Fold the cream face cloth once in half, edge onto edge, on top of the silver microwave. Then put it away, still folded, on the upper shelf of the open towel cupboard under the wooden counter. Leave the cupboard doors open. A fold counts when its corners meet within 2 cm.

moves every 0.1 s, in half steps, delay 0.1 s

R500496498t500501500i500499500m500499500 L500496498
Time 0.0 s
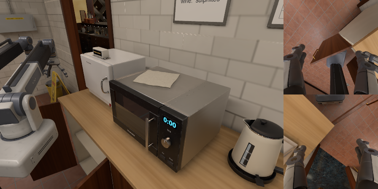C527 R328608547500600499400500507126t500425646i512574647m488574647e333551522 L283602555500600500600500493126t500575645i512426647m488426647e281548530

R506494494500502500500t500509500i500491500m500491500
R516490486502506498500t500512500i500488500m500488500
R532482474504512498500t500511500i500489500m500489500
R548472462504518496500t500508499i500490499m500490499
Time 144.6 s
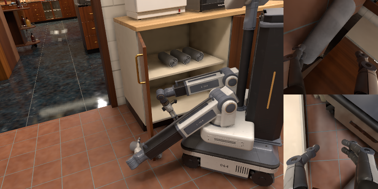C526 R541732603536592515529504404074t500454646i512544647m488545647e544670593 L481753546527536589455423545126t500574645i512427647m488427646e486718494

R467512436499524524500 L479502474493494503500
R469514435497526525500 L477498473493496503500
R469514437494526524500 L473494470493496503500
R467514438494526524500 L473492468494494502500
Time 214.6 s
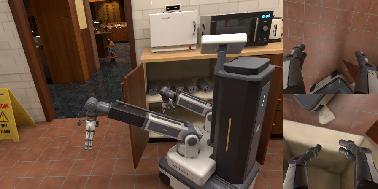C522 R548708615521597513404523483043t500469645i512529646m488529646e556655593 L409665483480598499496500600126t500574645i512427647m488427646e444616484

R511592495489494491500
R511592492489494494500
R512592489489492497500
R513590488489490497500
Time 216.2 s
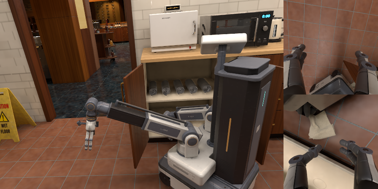C522 R557763607525597499410523462045t500468645i512531646m488531646e560695594 L409665483480598499496500600126t500574645i512427647m488427646e444616484

R513524499504514496500
R518534499506518494500
R526544498507522490500
R531550495507526490500
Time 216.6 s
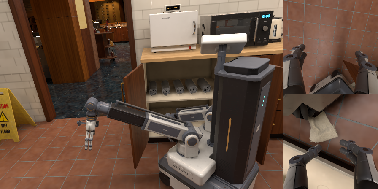C522 R560770607530595499408529474045t500468645i512531646m488531646e561701594 L409665483480598499496500600126t500574645i512427647m488427646e444616484

R537552495507528493500
R543552495507526496500
R544550494507522499500
R543546492507520502500
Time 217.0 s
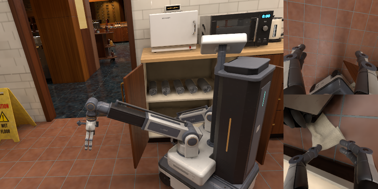C522 R569781606533594498406533493045t500468645i512531646m488531646e566711593 L409665483480598499496500600126t500574645i512427647m488427646e444616484

R534538495507516504500
R526530498504512504500
R516520499501506504500
R507512499501504504500
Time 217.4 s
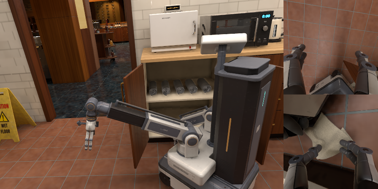C522 R575788605530595498405530503045t500468645i512531646m488531646e571716593 L409665483480598499496500600126t500574645i512427647m488427646e444616484

hold
R501500499
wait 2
R500500500
R500504500
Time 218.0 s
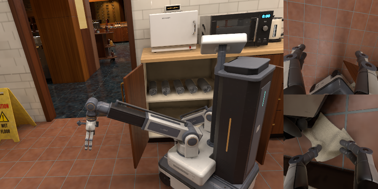C522 R575789605529596499404529504045t500468645i512531646m488531646e572716592 L409665483480598499496500600126t500574645i512427647m488427646e444616484

R500508500
R500510500
R499510501
R499510501
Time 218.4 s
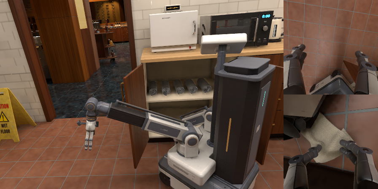C522 R575791605529596499405529504045t500468645i512531646m488531646e572718592 L409665483480598499496500600126t500574645i512427647m488427646e444616484

R500510500
R500510500
R500510500
R500510500
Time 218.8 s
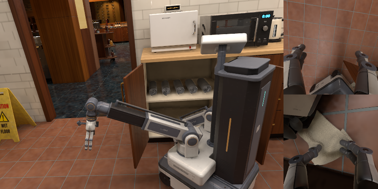C522 R575794605529596499404529504045t500468645i512530646m488531646e572720593 L409665483480598499496500600126t500574645i512427647m488427646e444616484

R500496500i500501501
hold
Rm500502501
Ri500502501
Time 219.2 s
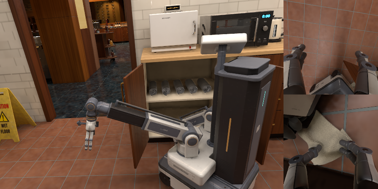C522 R575793605529596499404529504045t500468645i512530646m488530646e572719593 L409665483480598499496500600126t500574645i512427647m488427646e444616484

hold
hold
R501500499
hold
Rm500502501
Ri500502500
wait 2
R497502500
R490502501
R479502501m500502500
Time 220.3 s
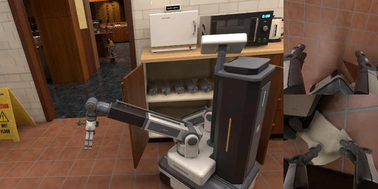C522 R574793605529596499404529504045t500468645i512530646m488530647e571720593 L409665483480598499496500600126t500574645i512427647m488427646e444616484

R466502499i500503501
R455506502i500504501
R445508503m500505500
R439508503i500506501m500506501
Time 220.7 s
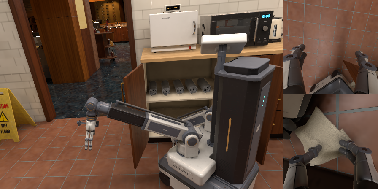C522 R567794605530595499405530504042t500468645i512527646m488527646e564721594 L409665483480598499496500600126t500574645i512427647m488427646e444616484

R438510502i500509501m500508501
R436512503i500511502m500510502
R435512501i500513503m500512503
R435512501i500515503m500515503
